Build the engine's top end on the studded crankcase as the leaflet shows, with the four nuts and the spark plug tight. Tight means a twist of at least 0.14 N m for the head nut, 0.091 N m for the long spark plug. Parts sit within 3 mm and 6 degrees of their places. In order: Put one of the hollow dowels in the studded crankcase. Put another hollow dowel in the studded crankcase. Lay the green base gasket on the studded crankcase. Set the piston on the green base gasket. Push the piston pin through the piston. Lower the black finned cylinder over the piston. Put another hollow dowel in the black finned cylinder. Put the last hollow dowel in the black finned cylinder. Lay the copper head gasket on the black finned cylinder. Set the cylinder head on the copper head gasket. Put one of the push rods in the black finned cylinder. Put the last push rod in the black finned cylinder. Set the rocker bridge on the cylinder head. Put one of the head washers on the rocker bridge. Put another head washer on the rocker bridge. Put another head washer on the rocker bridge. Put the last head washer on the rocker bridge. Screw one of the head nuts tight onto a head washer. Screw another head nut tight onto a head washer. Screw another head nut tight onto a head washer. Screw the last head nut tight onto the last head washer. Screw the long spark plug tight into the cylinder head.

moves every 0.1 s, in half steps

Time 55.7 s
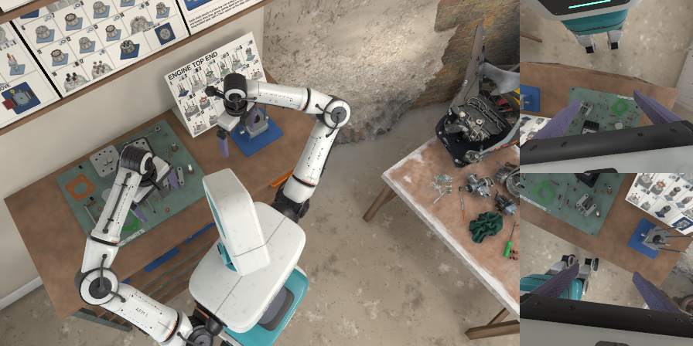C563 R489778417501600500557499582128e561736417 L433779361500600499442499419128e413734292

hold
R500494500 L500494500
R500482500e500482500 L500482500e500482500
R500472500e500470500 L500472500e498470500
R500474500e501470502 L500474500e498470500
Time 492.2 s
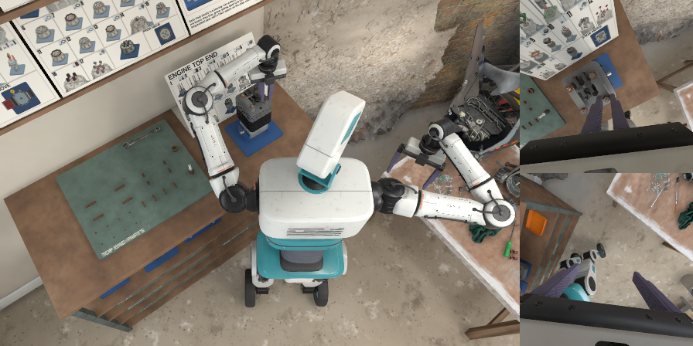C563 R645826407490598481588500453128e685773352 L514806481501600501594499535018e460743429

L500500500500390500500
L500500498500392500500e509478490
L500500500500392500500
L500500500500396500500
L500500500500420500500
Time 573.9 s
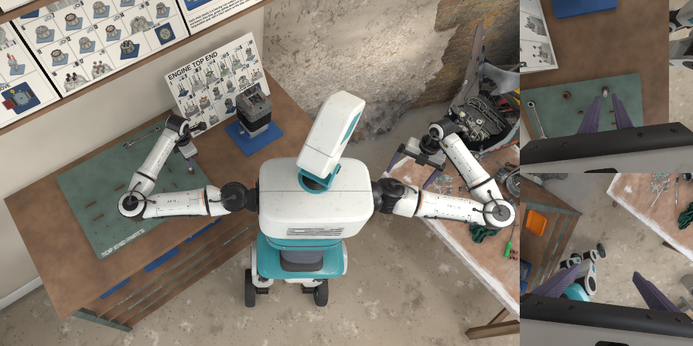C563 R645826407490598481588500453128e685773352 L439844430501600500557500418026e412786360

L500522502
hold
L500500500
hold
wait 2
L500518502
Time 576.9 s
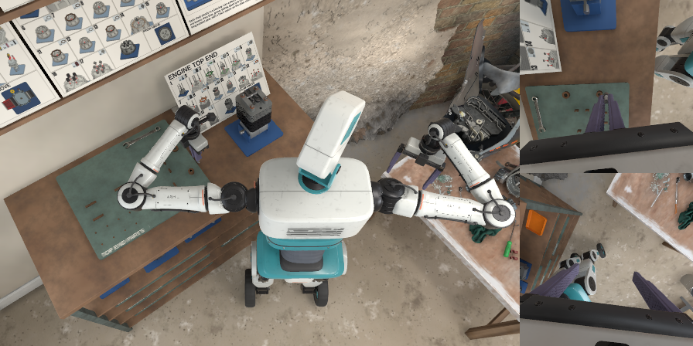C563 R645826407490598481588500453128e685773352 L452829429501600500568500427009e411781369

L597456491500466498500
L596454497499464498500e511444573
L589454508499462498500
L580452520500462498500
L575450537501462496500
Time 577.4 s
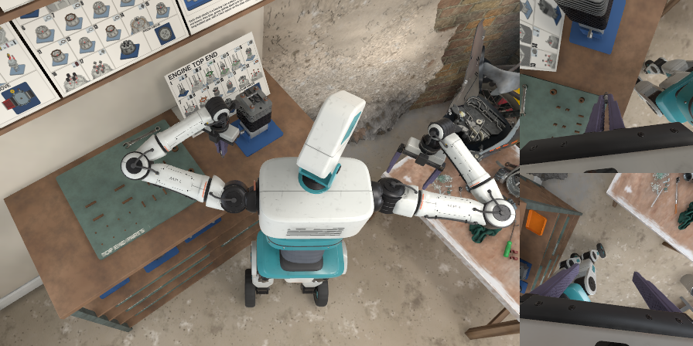C563 R645826407490598481588500453128e685772352 L476816429500600501588500453009e416766389

L571448555500462498500
L565448570500464498500
L560450579502466499500e559442568
L557456585502468499500e562448563
L556460588502472500500e569456563
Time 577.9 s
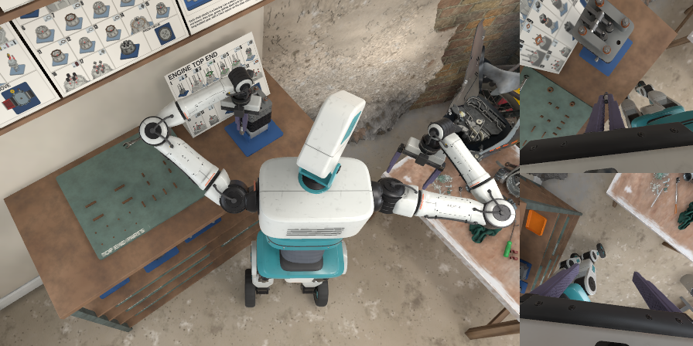C563 R645826407490598481588500453128e685772352 L494802448501600501599499485009e431750410

L555468592502474500500e574464560
L555472592502476499500
L547476582502478499500
L539482567502482500500
L526492546502488500500
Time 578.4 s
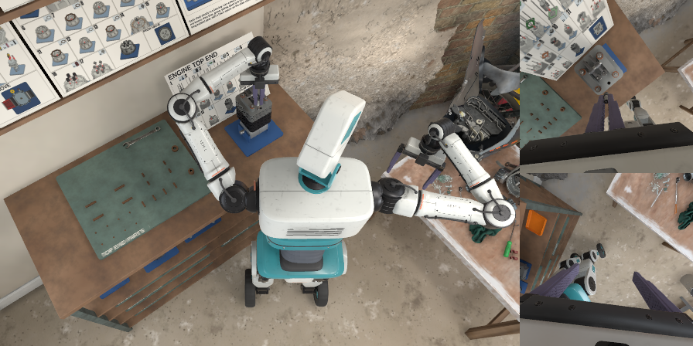C563 R645826407490598481588500453128e685773352 L508795470501600500600499507009e451743424

L512500528502492500500
L502508515
L500514508
L499518504
L498518501
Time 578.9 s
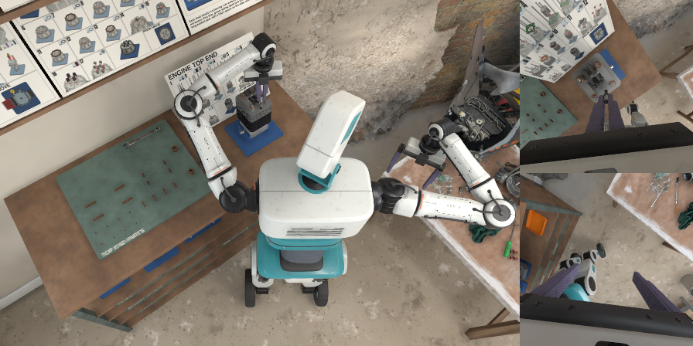C563 R645826407490598481588500453128e685773352 L510797474500600501599500510009e454744426

L498512500
hold
L500500500
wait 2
L500504502
L500508502
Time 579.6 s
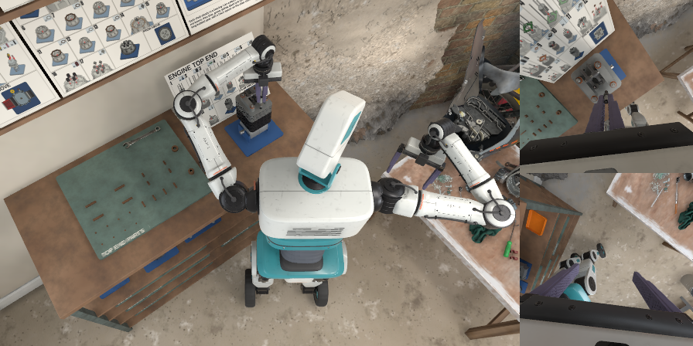C563 R645826407490598481588500453128e685773352 L509799474500600501599499510009e453745426

L500510502502500499500
L500510500
L500508500500500500500
L500506500
L500504500
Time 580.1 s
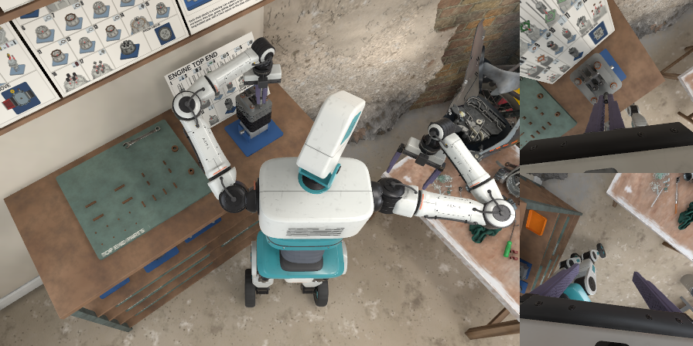C563 R645826407490598481588500453128e685773352 L509802474501600502599499510009e452746427

L500506500
L500508498
L500508498
L500510500
L500510502
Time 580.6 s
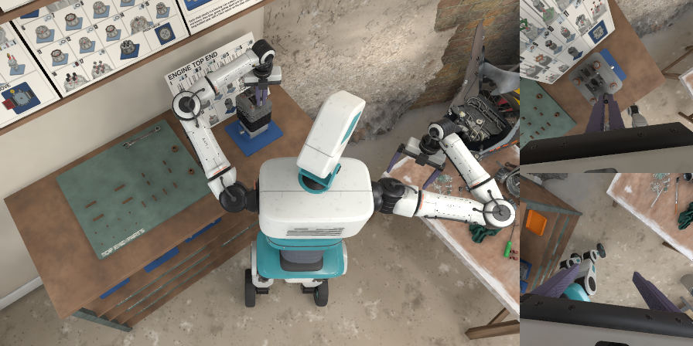C563 R645826407490598481588500453128e685773352 L509804474501600502599499510009e452746427

L500510502
L500512500
L500500500
hold
hold
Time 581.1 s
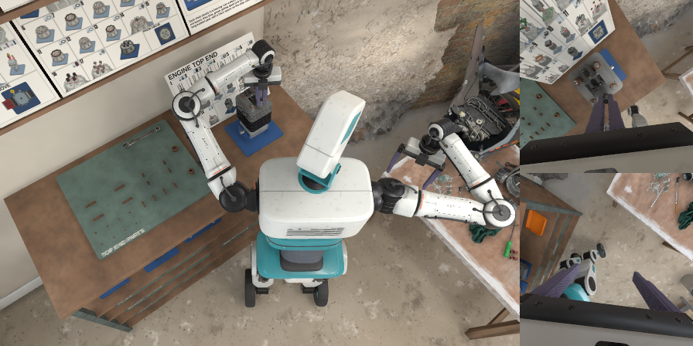C563 R645826407490598481588500453128e685773352 L509804474501600502599499510009e452747427

hold
hold
hold
L500500500500516500500
L500500500500538500500
L500500500500566500500
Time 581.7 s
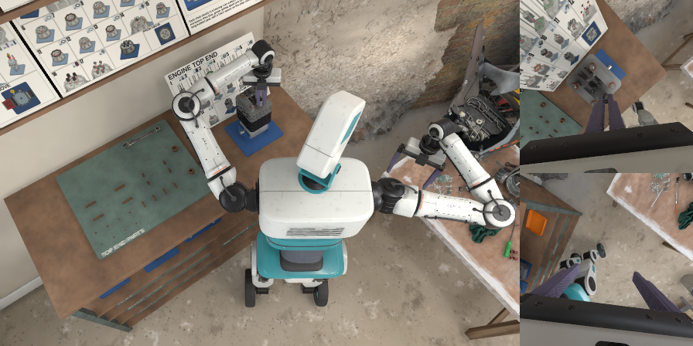C563 R645826407490598481588500453128e685773352 L509804474501600502600499490009e452747427

L500500500500590502500
L500500500500600502500
L500500500500602502500
L500502500500604502500e499510504
L502502500500604502500
